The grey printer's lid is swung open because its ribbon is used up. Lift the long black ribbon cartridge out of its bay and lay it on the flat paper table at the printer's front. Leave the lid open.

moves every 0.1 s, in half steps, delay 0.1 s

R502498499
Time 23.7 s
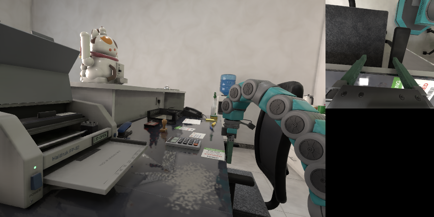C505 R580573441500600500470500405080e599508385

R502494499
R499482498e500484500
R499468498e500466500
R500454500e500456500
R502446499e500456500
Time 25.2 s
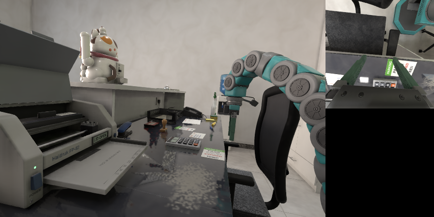C505 R580548441500600500470500405080e599482385

R500498500
hold
hold
R499478498506502501500
R499454498512508504500
R494424492517520508500
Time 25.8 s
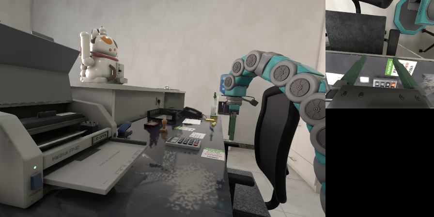C505 R580546441500600501469501405080e599482384

R488402486522534511500
R470394474523544516500
R453400460522552521500
R437416446516554528500
R427430439514550534500
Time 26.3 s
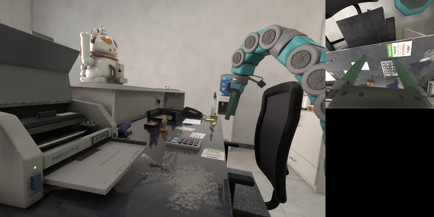C505 R574521436491597522438512423080e600474368

R418444437509548538500
R414454431504548541500
R409464434499544544500
R408468432493542546500
R407476435487540548500
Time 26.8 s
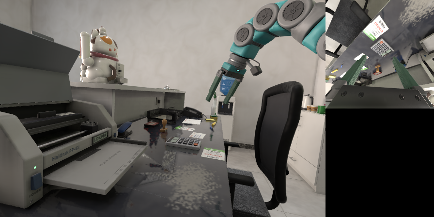C505 R552507418472588537409488460080e600469345

R407478438482536548500
R405480439477534547500
R406488443471534546500
R405490446467532544500
R408490447463530542500
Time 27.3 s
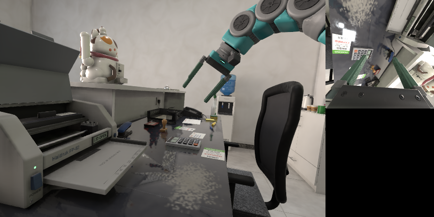C505 R526501400449578536416446499080e597470333

R408492451461530542500e473510485
R408494454458530538500
R410498457456530535500
R408498461452528533500
R409500466451528531500
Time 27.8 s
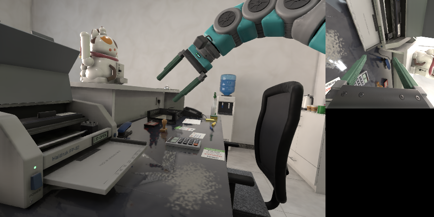C505 R498499385431568525449430550080e587473329

R409504470450528527500
R410504475449528525500
R410502479448528523500
R410502482449530521500
R411506486448530519500
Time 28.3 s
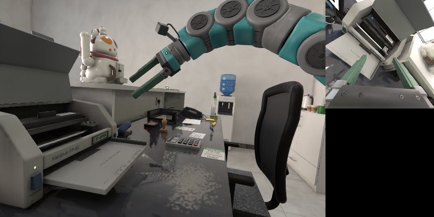C505 R476499377423562515479453586080e576477333

R416508494448530516500
R422506500454528514500
R440506507464522510500
R458500507474516508500
R478502507485508506500
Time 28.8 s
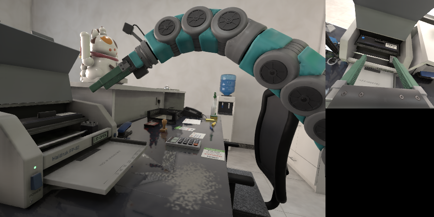C505 R454501375420559511508493599080e561483343

hold
R503496501499500503500
hold
hold
hold
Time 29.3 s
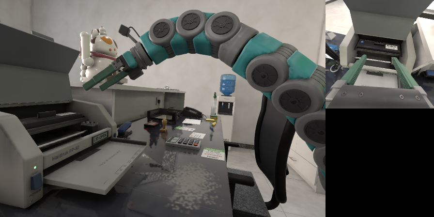C505 R451502376419558510512500599080e559484345

hold
R504496502
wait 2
R501498502
hold
R497500502
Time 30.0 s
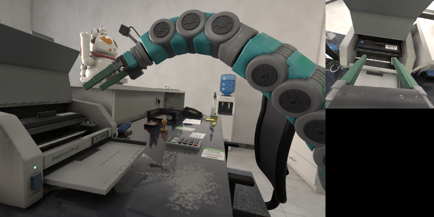C505 R451502376419558510512500599080e559484345

R484508501
R465518502499500503500
R445528504500500507500
R433536505501500509500
R427540506502500513500
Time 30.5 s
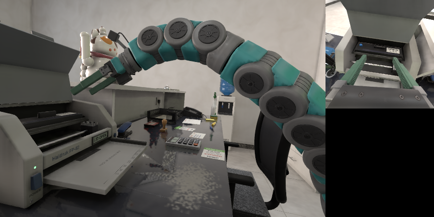C505 R441506376417556510512500599080e554488347

R422538507502500513500
R424542509501502509500
R429542513500502507500
R442536508e451538524
R455528509e460522513
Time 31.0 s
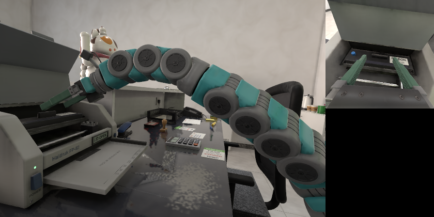C505 R421518378414550511513500599080e539500354

R469520504e468516507
R482512505e482514505
R495502503501500502500e492508503
Re497502499
hold
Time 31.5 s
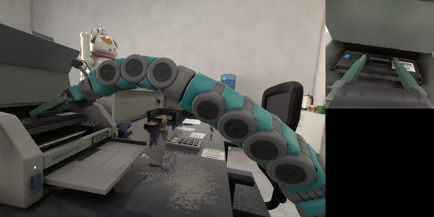C505 R414522379413549511512500599080e532504357

hold
R501500502500500500460
R501498502500500500460
R503498501500500500460
hold
R503498501500500500460
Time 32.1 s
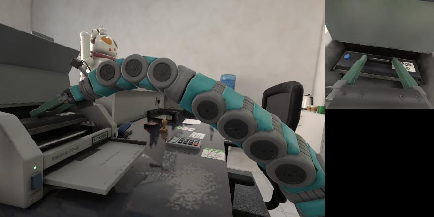C505 R414522379413549511512500599074e532504357

R503498501500500500460
R503498501500500500490
R503498501500500500490
R501496502500500500490
R501490502
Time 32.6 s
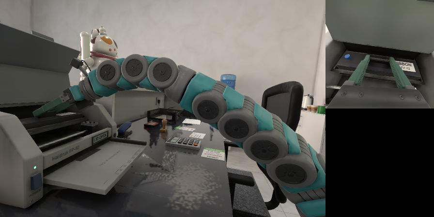C505 R414522379413549511512500599059e532504356

R503482501e495496503
R502474499e493496505
R506472501e497492502
R513472501e505484494
R521478495e513478487
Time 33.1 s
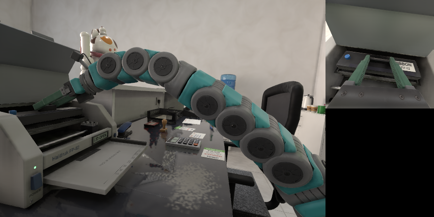C505 R415516379413549511512500599059e532501357

R525484495
R523488499
R513494498
hold
hold
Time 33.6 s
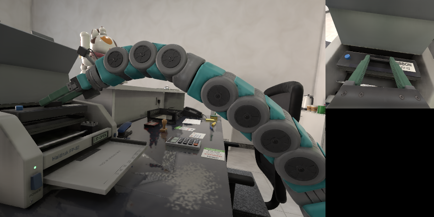C505 R419515378413549511512500599059e536498354

hold
R521496498
R542494493
R566494486
R581494481
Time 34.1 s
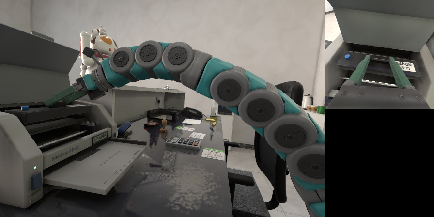C505 R425514377413548510512500599059e541494351

R590498479
R593504477
R593510477
R592518478
R581536481
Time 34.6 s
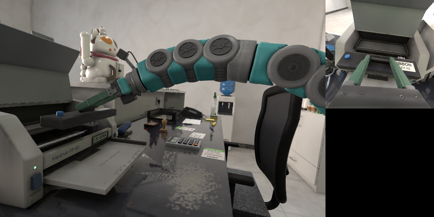C505 R449516371413547511512500599059e565484340

R571554483
R553570488
R533576495
R516568499
R506550498
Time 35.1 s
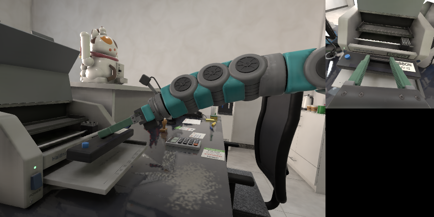C505 R464533368413548510512500599059e580484339

R503534501
R503522501
hold
hold
R501498502
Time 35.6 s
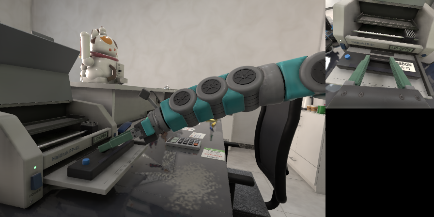C505 R464540368413549511512500599059e580487342

hold
R503498501500500500521
hold
hold
hold
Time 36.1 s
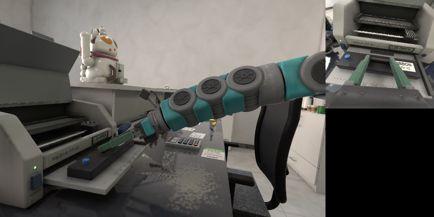C505 R464540368413549511512500599059e580487342

hold
hold
hold
hold
R503496501
R510480500
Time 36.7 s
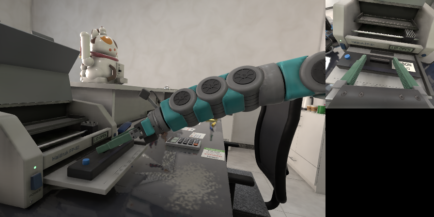C505 R464540368414549511512500599080e580487342

R519462499
R534446493
R548438489
R555436489
R555442489
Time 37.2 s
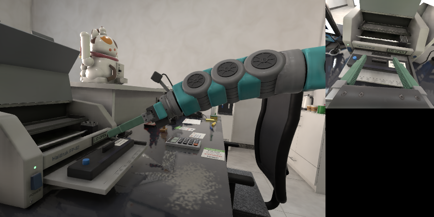C505 R474526366413549511513500599080e590482334

R546456493
R531476496
R516488499
R506496501
hold
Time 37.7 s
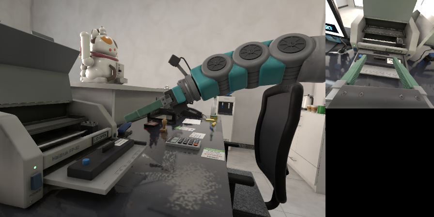C505 R481519364413549511513500599080e597480330

hold
hold
hold
hold
hold
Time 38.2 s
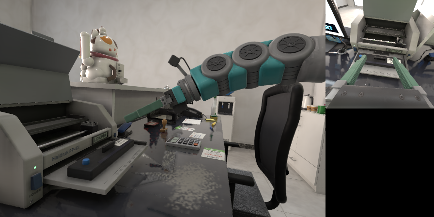C505 R481519364413549511512500599080e597480330

hold
hold
hold
hold
hold
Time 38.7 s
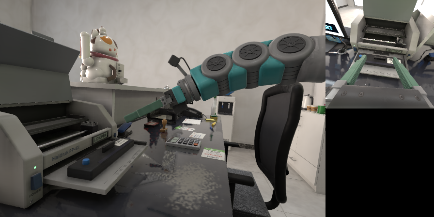C505 R481519364413549511512500599080e596480330

done
